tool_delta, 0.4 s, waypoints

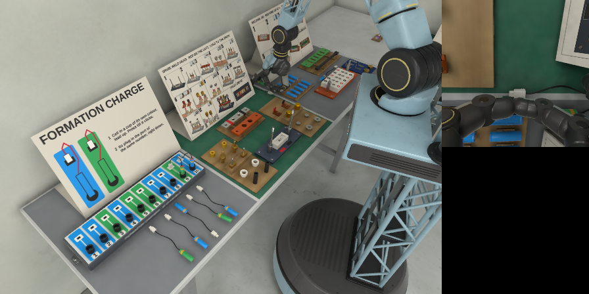R 241 884 1277, -6 100 6, -76 -8 65, 0, tips 0 -12 157, 30 95 177, 0 7 160, -30 95 176. Base. Camera 915, 0 70 71, 100 -1 0

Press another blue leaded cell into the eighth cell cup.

R500502505501500500522t500488501i500527483m500516501r500526484
